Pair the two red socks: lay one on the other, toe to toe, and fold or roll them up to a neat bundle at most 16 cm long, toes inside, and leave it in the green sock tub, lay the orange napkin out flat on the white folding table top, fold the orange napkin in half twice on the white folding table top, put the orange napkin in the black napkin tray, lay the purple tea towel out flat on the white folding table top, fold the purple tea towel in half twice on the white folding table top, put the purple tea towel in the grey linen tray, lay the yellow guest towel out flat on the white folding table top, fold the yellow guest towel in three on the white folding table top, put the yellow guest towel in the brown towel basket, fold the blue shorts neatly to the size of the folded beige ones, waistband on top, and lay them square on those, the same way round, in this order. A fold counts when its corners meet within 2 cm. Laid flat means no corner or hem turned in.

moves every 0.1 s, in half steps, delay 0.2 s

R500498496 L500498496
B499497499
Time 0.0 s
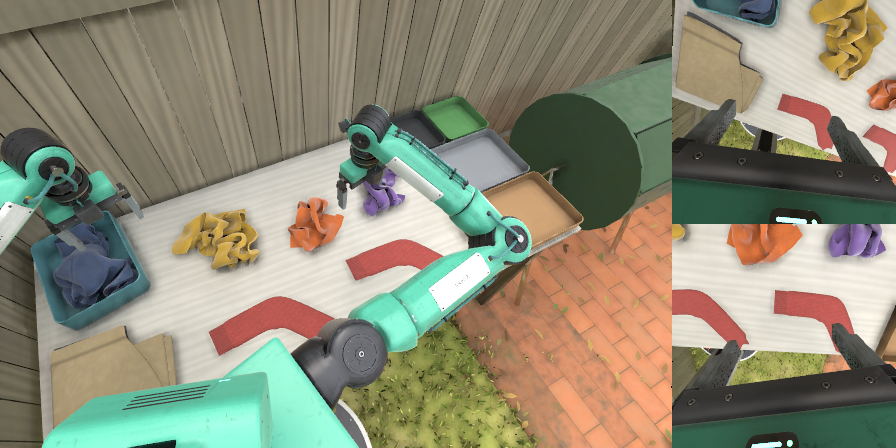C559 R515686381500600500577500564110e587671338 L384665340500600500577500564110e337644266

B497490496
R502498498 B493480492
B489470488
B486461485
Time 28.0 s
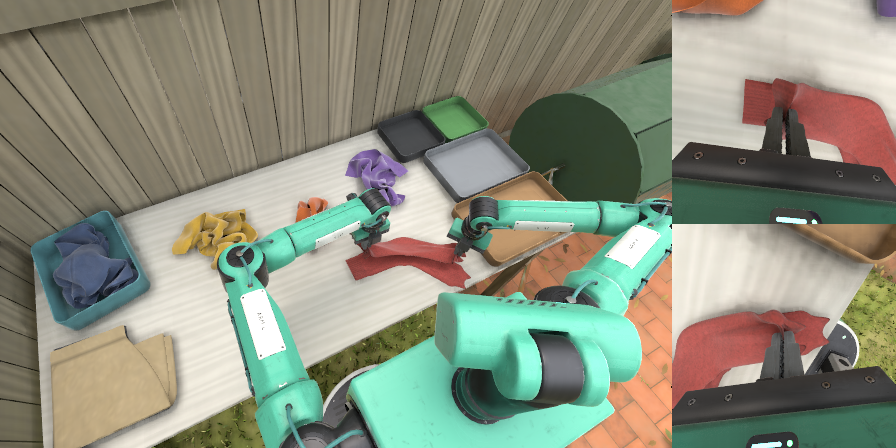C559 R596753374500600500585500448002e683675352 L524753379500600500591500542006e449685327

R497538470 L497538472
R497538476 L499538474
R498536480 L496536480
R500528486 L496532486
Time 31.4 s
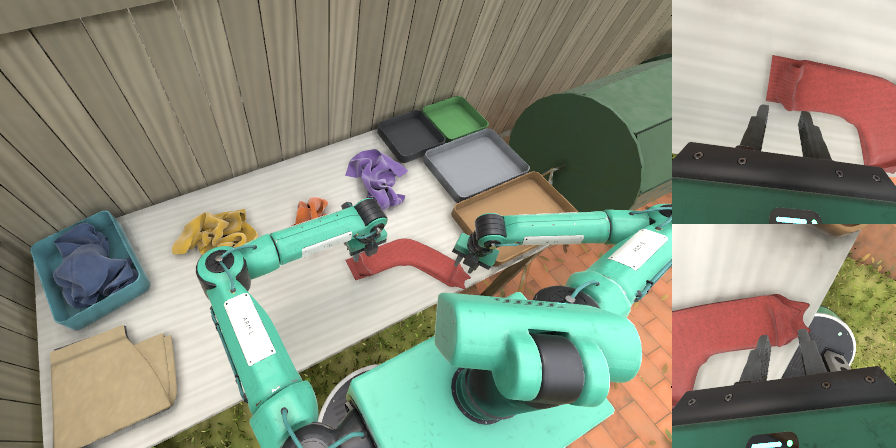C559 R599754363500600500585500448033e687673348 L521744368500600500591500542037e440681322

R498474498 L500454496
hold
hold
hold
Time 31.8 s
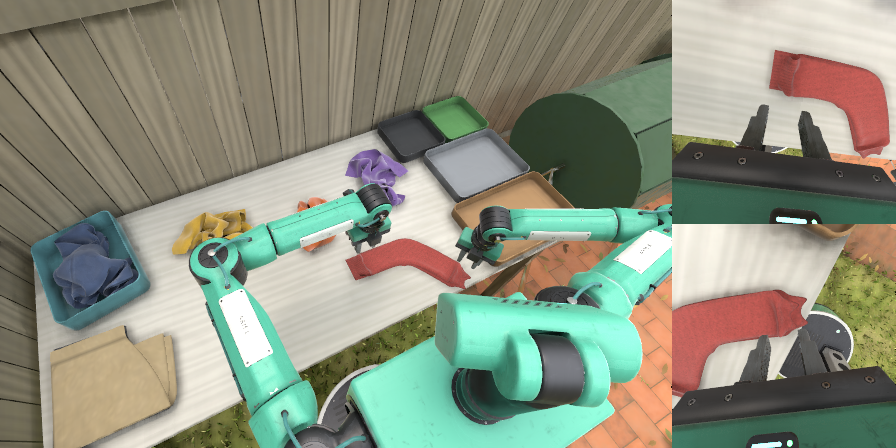C559 R599746363500600500585500448033e688671346 L521731367500600500591500542037e439673323

hold
hold
L498498496
hold
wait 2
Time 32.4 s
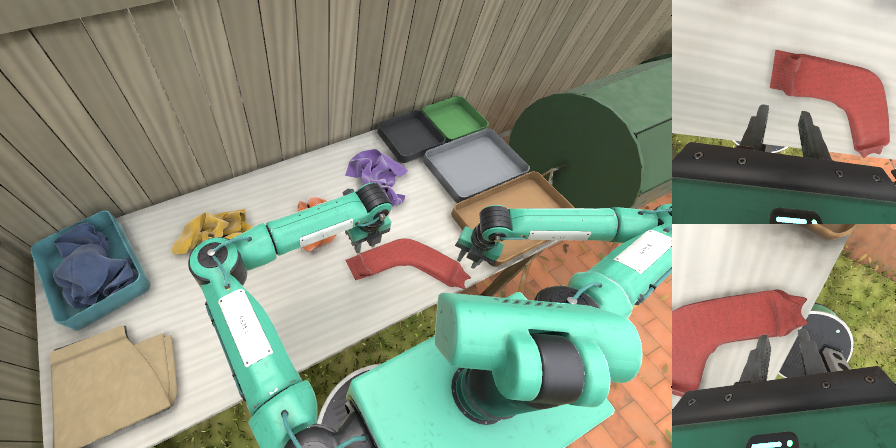C559 R599746363500600500585500448033e688672346 L521731367500600500591500542037e439673323

R500516498500500500505 L496530498500500500504
R500532496500500500504 L494562500500500500503
R500542496 L490578500
R498542496 L490574500
R498538496 L488572500
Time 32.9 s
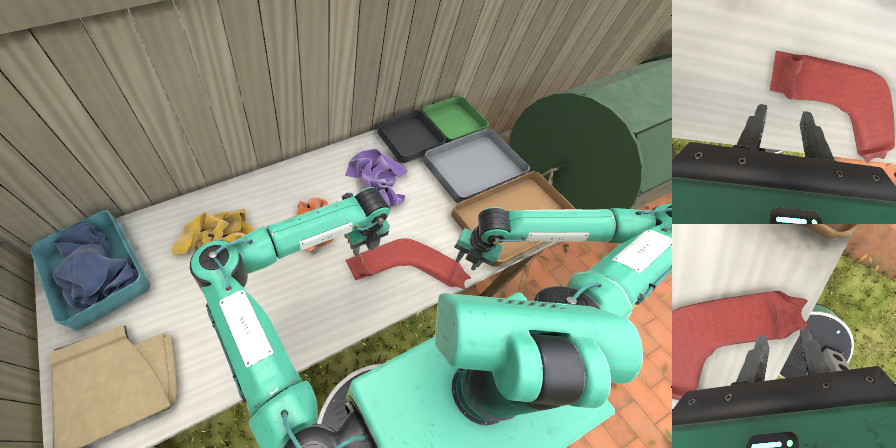C559 R599749363500600500585500448037e687672347 L520737367500600499591500542041e439677322

R500538496500500500505 L486572502
R502538498 L486574502502500500506
R502538500 L488572502
R500542498 L494564500
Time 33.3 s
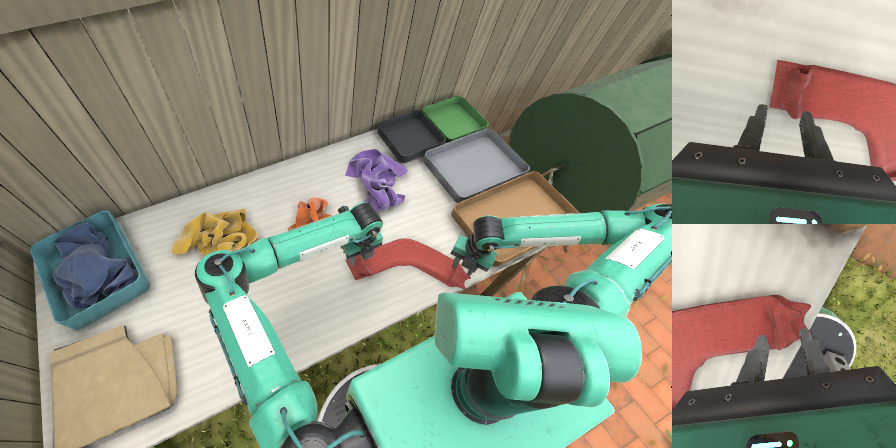C559 R599759363500600500585500448043e686675349 L518753368500600499591501542040e439685321

R500542496e488510516 L498548500500500500497
R500528496 L502528498
R500510498 L500512498
R500504498 L500506498
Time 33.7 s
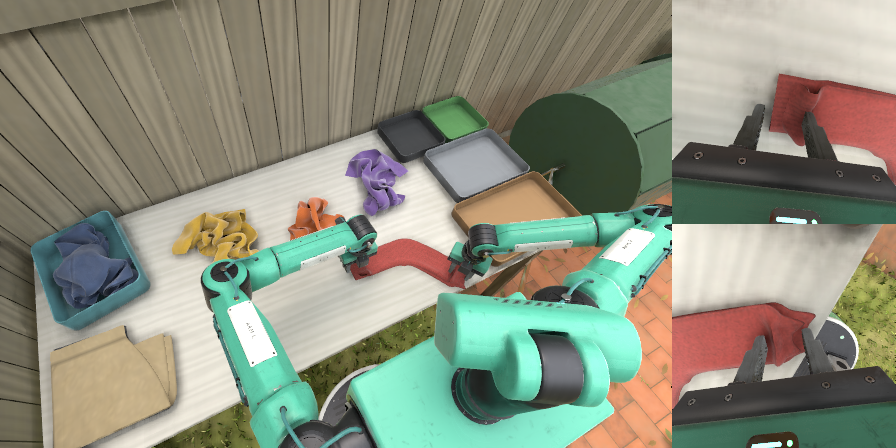C559 R599768363500600500585500448042e684677351 L516767369500600500591500541043e440692320

R498504498 L500508498
R498506498 L500508498
R500506498 L498508498
R500506498
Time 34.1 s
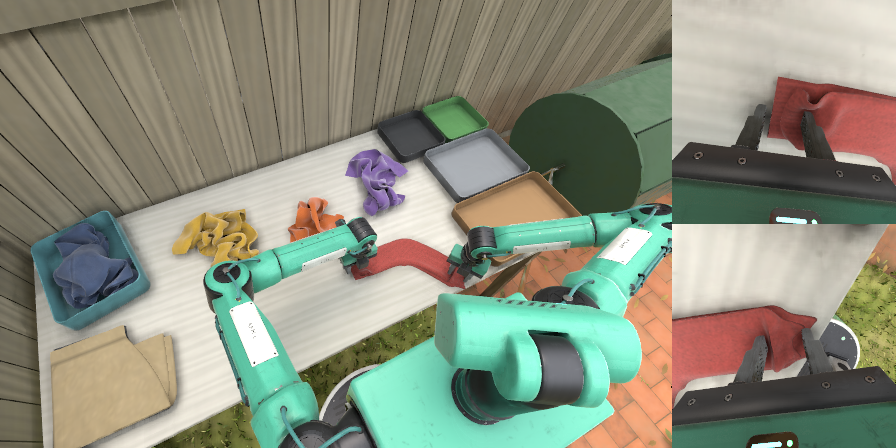C559 R599770363500600500585500448042e683678352 L517770369500600500591500541042e440694320

hold
hold
R498506500498500498493 L500508500500500500494
R496506502498500498490 L502508500500500500488
R496506500498500498494
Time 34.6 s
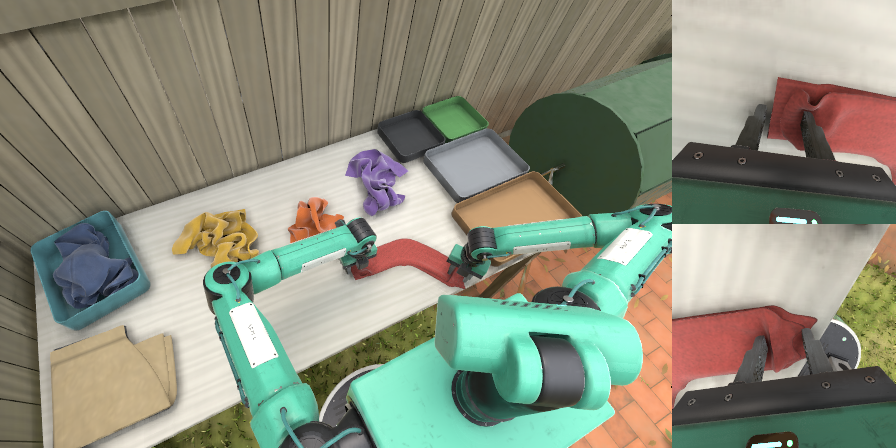C559 R599770363500600501585501448042e683678352 L517770369500600500591500541042e440694320

R496506500500500498490 L500506498498500502494
R496506502 L502508498
R496506502498500498496 L502508498500500502494
R496506502 L502506498500500502500
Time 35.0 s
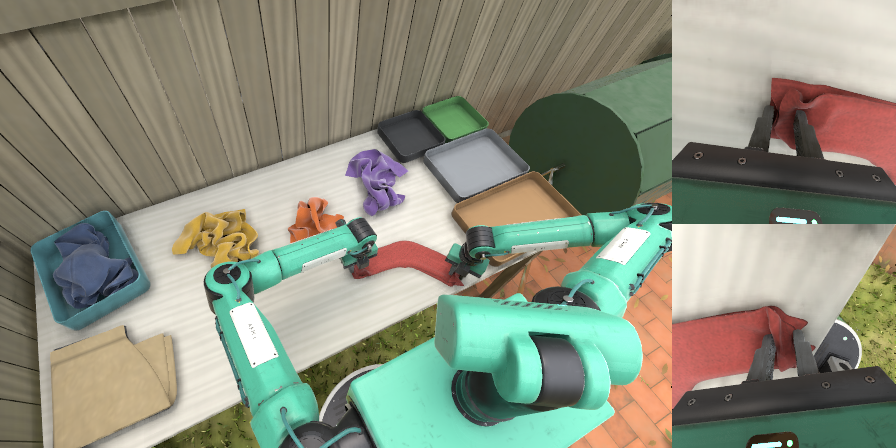C559 R598770364500600501585501448022e683678353 L517770369501600500591499541025e441694320

R496508502500500500493 L500506498498500502493
R494508502 L502506500
R496506502500500498497 L500508500500500502496
R494506502 L502508500
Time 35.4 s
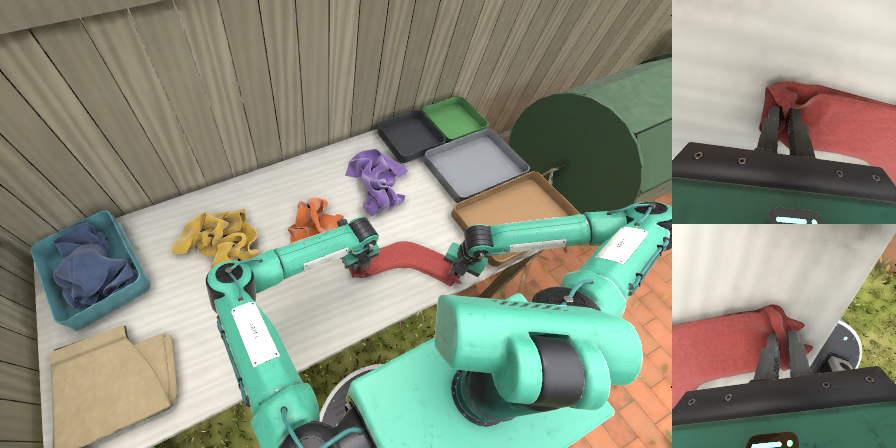C559 R597770365499600500585501448011e682679354 L518770369501600500591499541012e442694320

R494506502 L500508498498500500495
R494506504 L502508498498500500500
L502508498
R496506500
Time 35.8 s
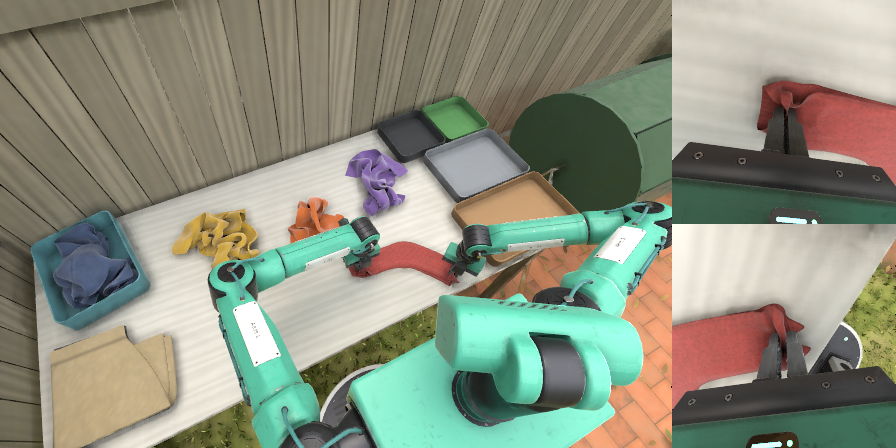C559 R596770365500600500586500448007e681679355 L519770370500600500591500541003e442694321

R498506500
hold
hold
R500498500
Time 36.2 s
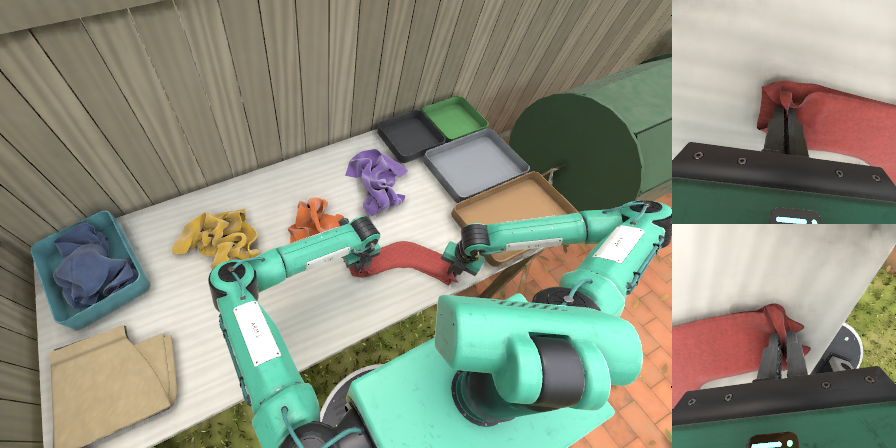C559 R595770365500600500586500448007e680680356 L519770370500600500591500541003e443694321

R498492500
R498486500500500500495
R498480500
R494476502
R490472504
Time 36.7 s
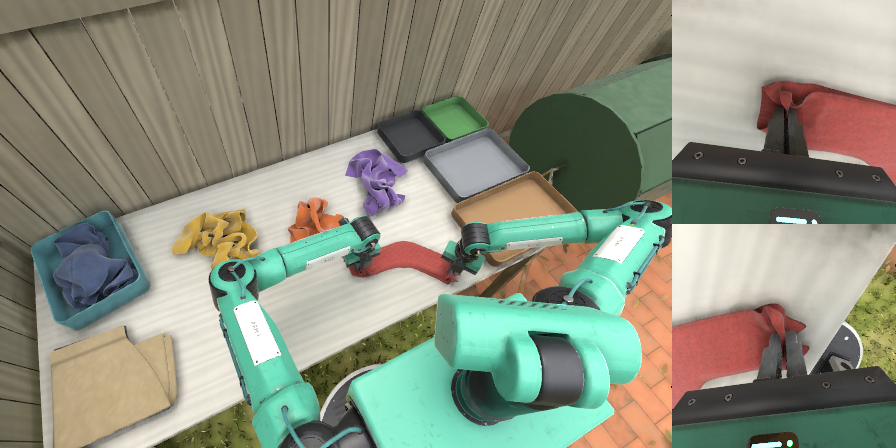C559 R595769366500600500586500448005e681679355 L519770370500600500591500541003e443694321

R486472504
R488474504
R492484502
R498494500
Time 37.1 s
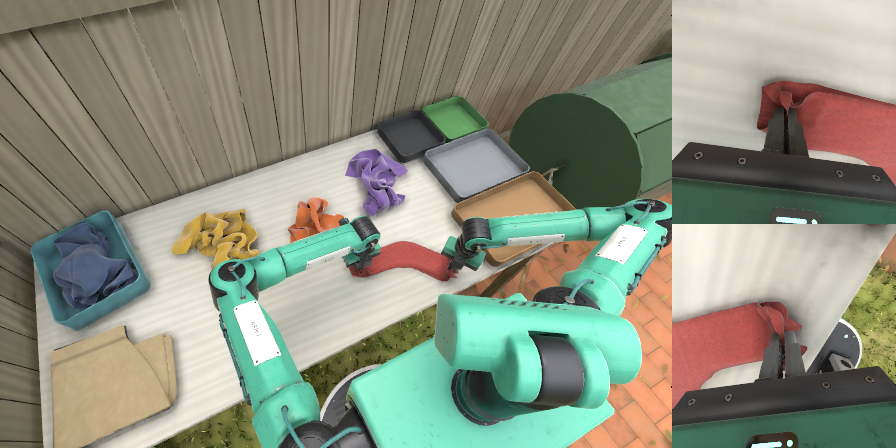C559 R593763367500600500586500448004e681678356 L519770370500600500591500541003e443694321

L500508498
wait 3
R498498498
R498500500
R498500500
hold
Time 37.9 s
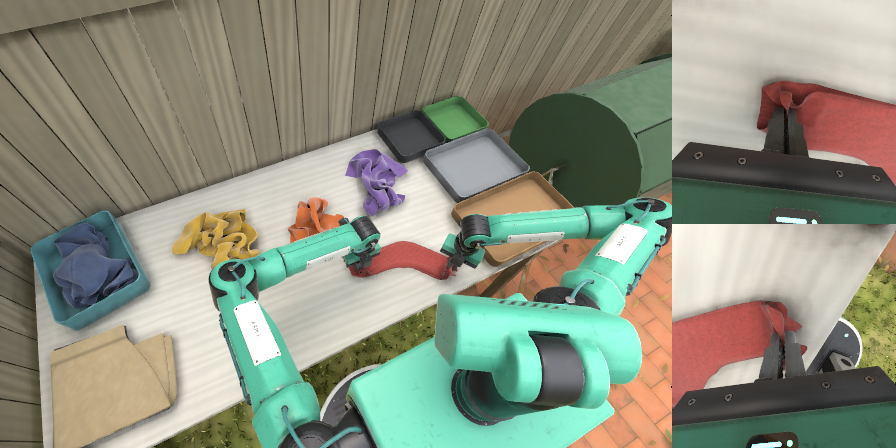C559 R592761367500600500586500448004e680678356 L519770370500600500591500541003e443694321

hold
R482484506494500490500
R466472515488500480500
R455472523485500476500e418514576
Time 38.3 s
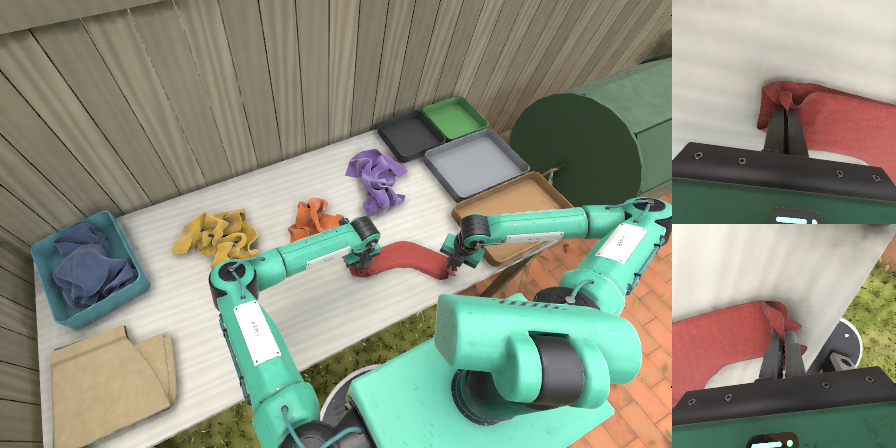C559 R592761367501600500585499448004e680678356 L519770370500600500591500541003e443694321

R455480523485500476500
R455488523485500476500
R455498525487500476500
R455510527487500476500
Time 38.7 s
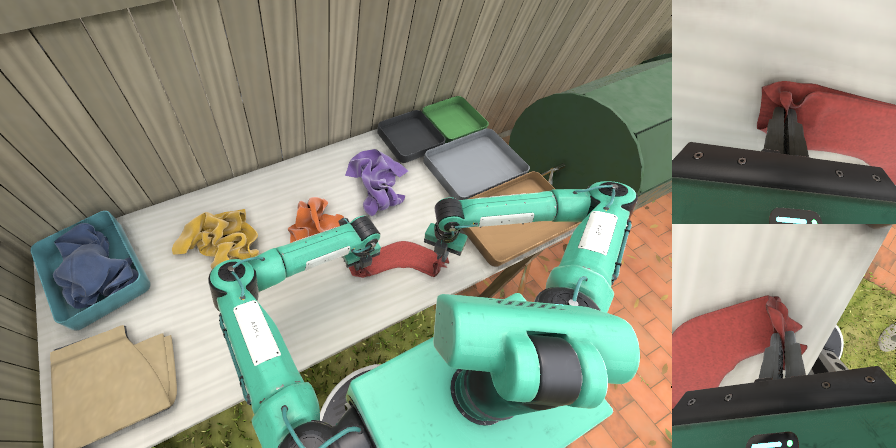C559 R583756372518598489584479449004e666681370 L519770370500600500591500541003e443694321

R455518527487500476500
R459528525487500476500
R464532519487500476500
R474526511490500482500
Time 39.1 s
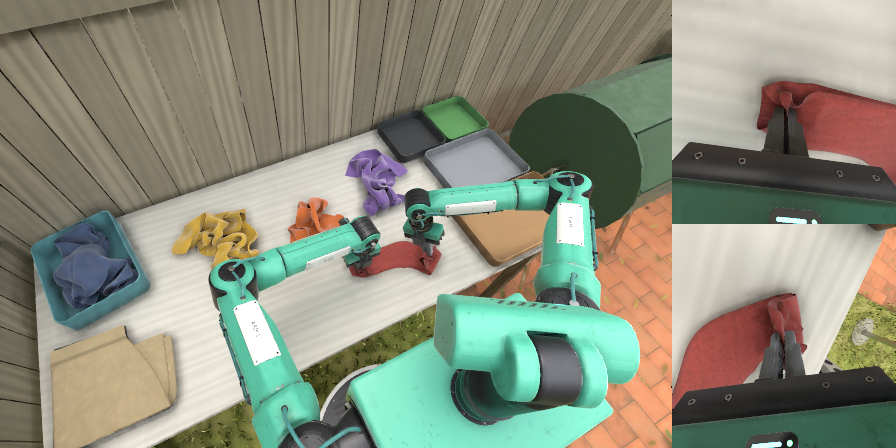C559 R574759379535591478578459453004e647685381 L519770370500600500591500541003e443694321

R484520508494500488500
R490518504494500490500
R490516504494500492500
R494510504498500492500
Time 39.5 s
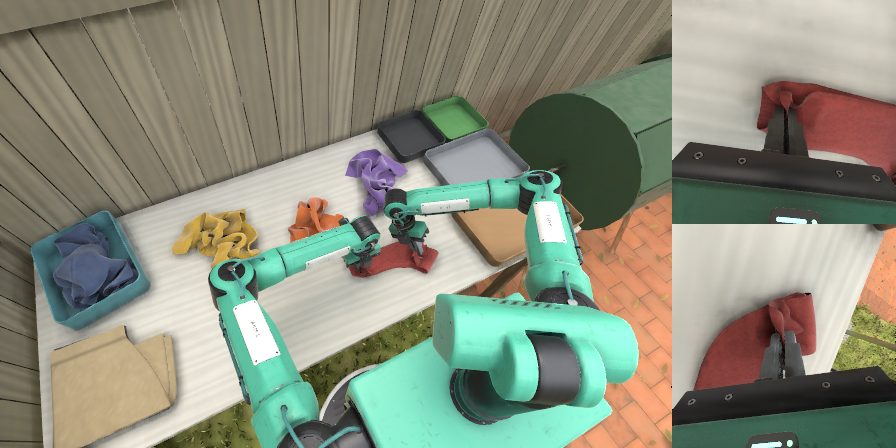C559 R569765381546584472572446456004e632690386 L519770370500600500591500541003e443694321

hold
hold
hold
R502504498504504492514
R502502498506504496512
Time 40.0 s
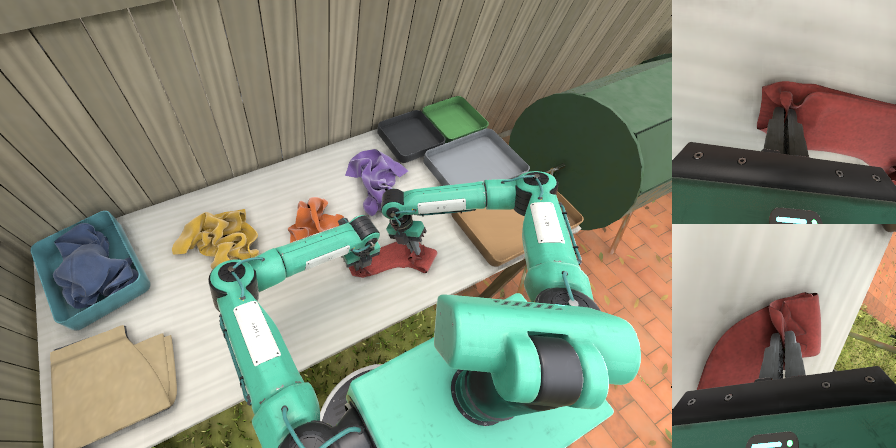C559 R568766382545584471574446459004e630691386 L519770370501600499591500542003e443695321

R502500498506504500500
R502498498508502502508
R502496498508502504500
R502494498508502508500
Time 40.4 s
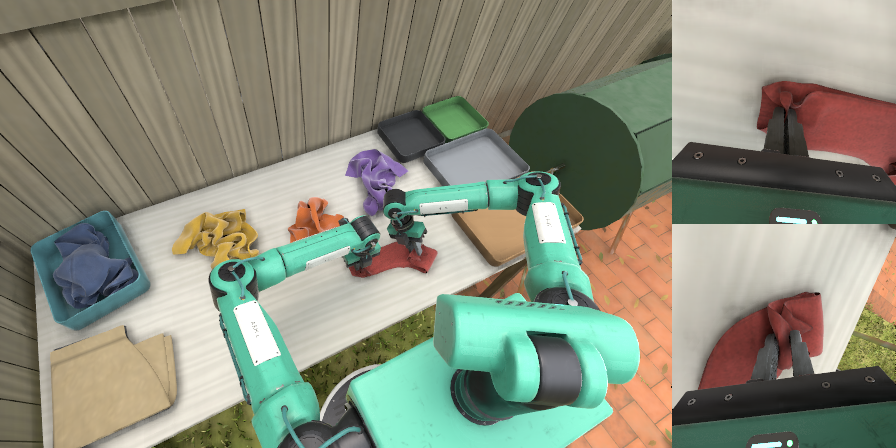C559 R568767382543586472574449456016e632691386 L519770370500600500591500541003e443694321

R500484496508500510500
R498474498508500512500
R496468500508500514500
R500466500510500514503
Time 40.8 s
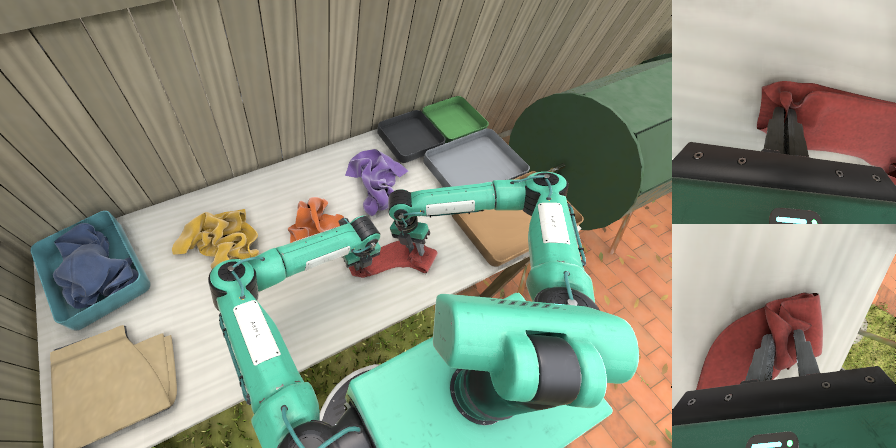C559 R568765382537590477577456453024e636690385 L519770370500600500591500541003e443694321

R510464494512500518500
R522460488514500522506
R528454485514500522500
R528452483514500522507
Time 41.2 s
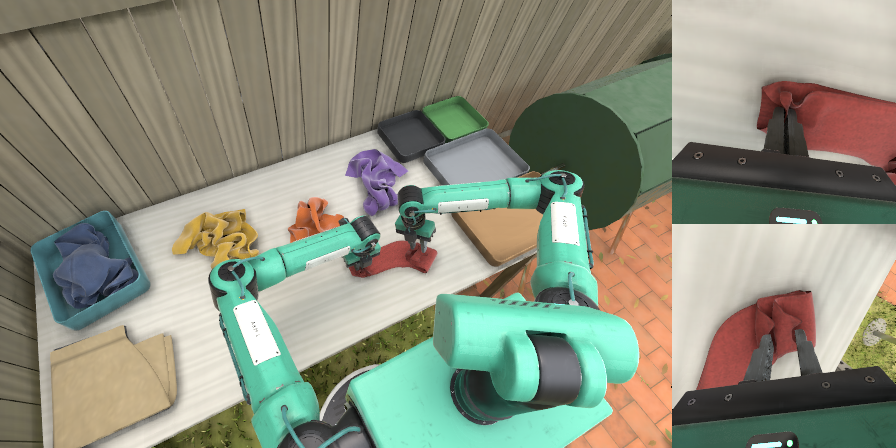C559 R568758382527595484581469451027e644686382 L519770370500600500591500541003e443694321

R536450481514500520500
R551448477512500518507
R557448477510500516500
R553452477508500514500
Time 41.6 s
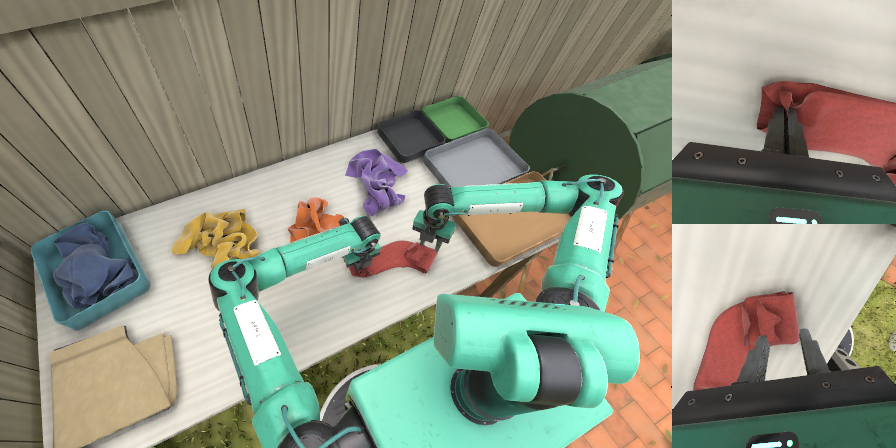C559 R575748378510599494585488448037e661680373 L519770370500600500591500541003e443694321

R532468485
hold
R498500500500500500500
R498500500
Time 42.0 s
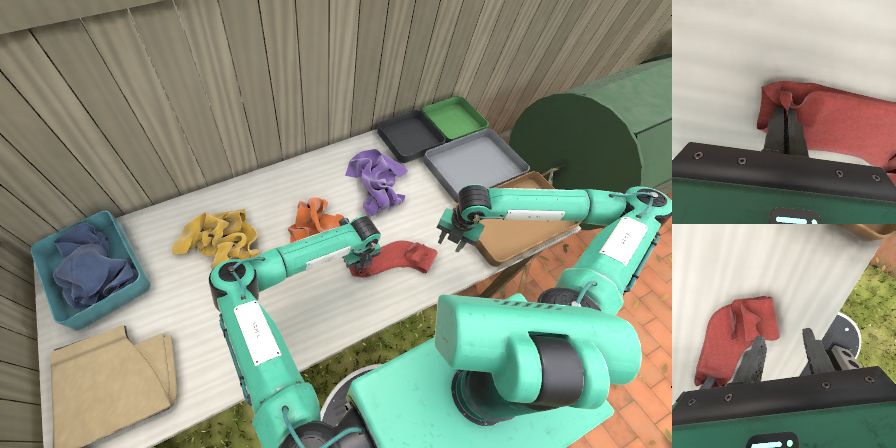C559 R586739374500600500586500448044e677675360 L519770370500600500591500541003e443694321

hold
hold
hold
L500498500
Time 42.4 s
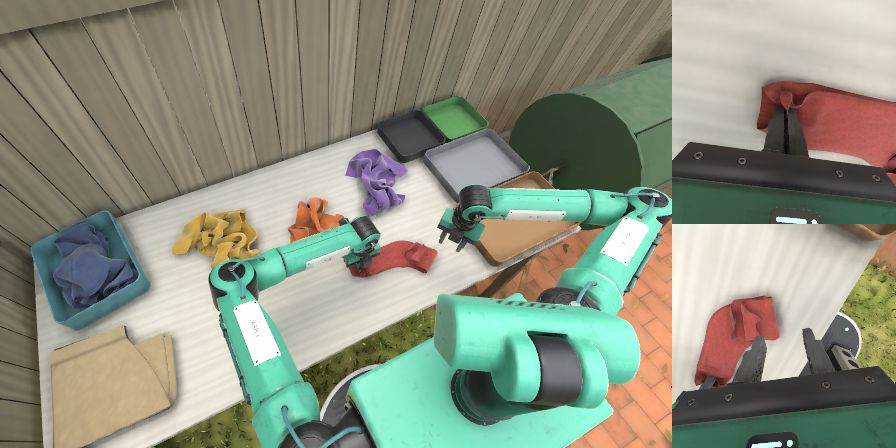C559 R586739374500600500586500448044e677674360 L519770370500600500591500541003e443694321

L502490500
L504484500
L506478500
L508474500
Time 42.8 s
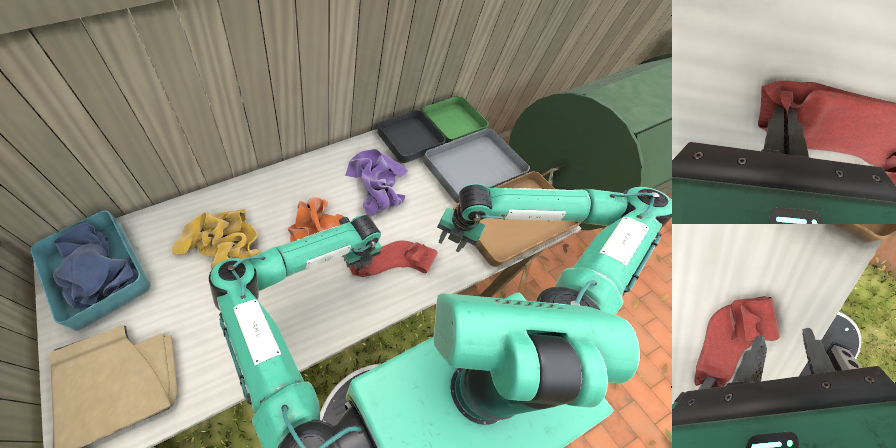C559 R586739375500600500586500448044e677675360 L520769370500600500591500541003e443694321

L510474502
L512474504
L512476504
L508484500
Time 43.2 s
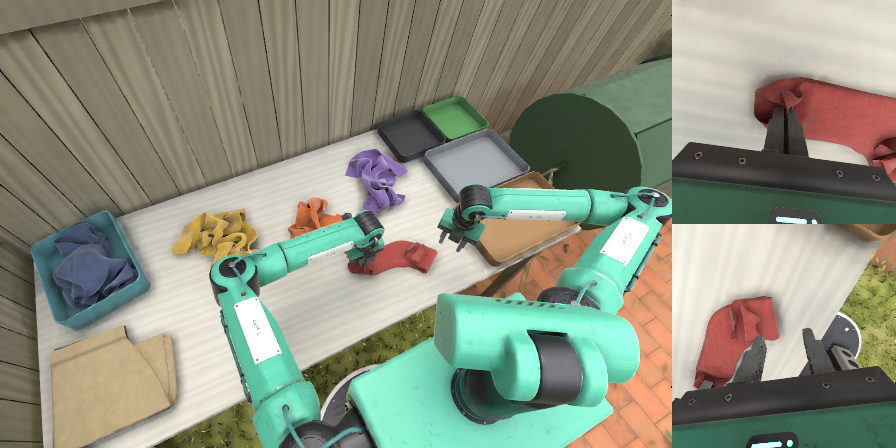C559 R586739374500600500586500448044e677674360 L522764371500600500591500541003e444692322

L502494498
hold
hold
hold
L518488504
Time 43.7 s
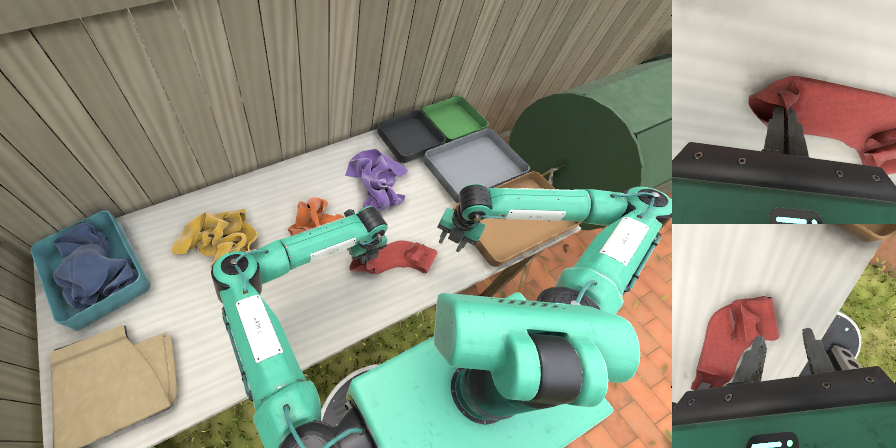C559 R586739374500600500586500448044e677674360 L523761372500600500591500541003e445690324

L538478513
L550478519
L550486521
L548496521
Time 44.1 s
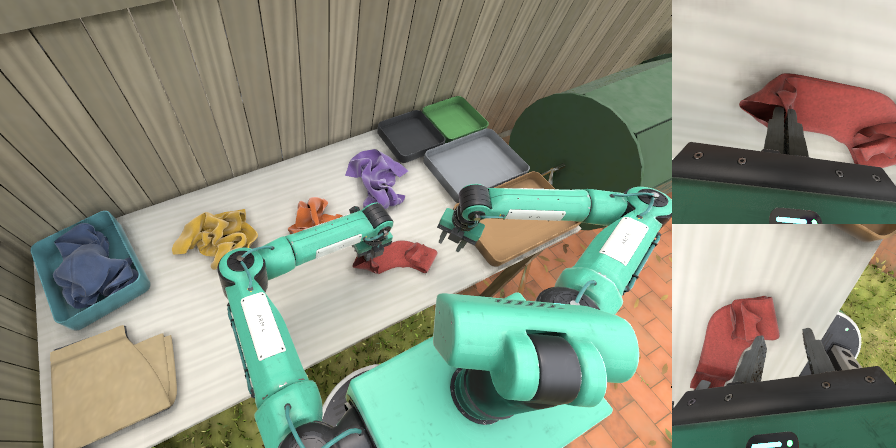C559 R586739374500600500586500448044e677674360 L528759374500600499591500541003e448689326

L546506521502500500500
R498498498 L546520519
L544528517
L530528511
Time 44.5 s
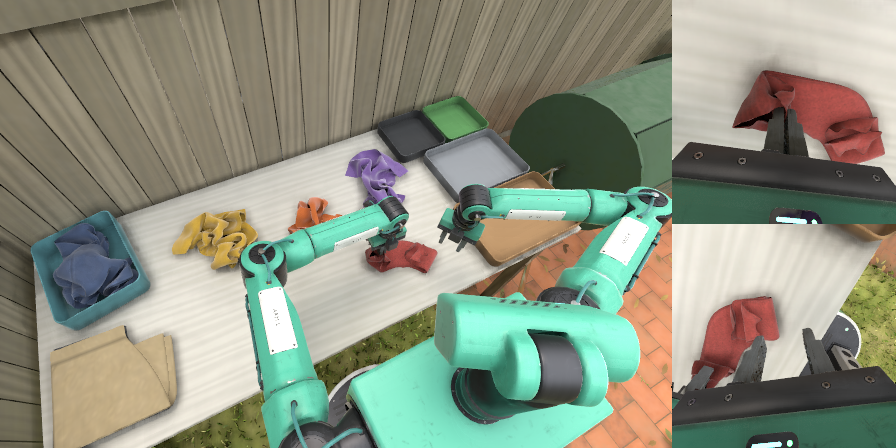C559 R586739374500600500586500448044e677674360 L538759379500600500591500541003e459689330

L518522504
L510518500
L510516498
L508510498
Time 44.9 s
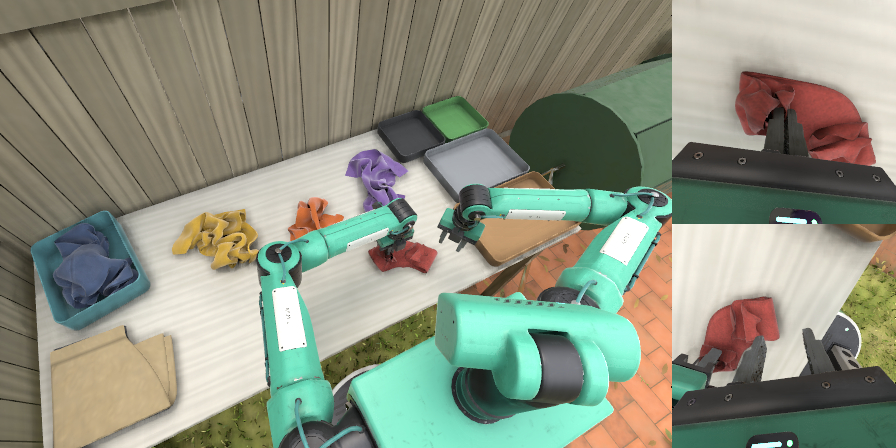C559 R586739375500600500586500448044e677674360 L545765381500600500591500541003e467692332

hold
hold
hold
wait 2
L498498500
